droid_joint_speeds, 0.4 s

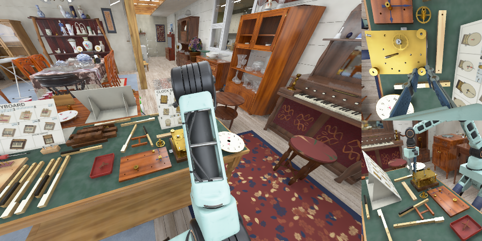R joints 4 34 -21 81 13 67 52, 559 -169 120, 0 1 -100, 98 19 0, 23. Torso joints 230. Base. Camera 2 103 602, 76 -30 -58, -37 -93 0

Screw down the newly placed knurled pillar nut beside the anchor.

[-0.20, 0.06, -0.31, -0.01, 0.19, 0.04, 1.36, 1.00, 0.000, 0.000, 0.000, 0.000]
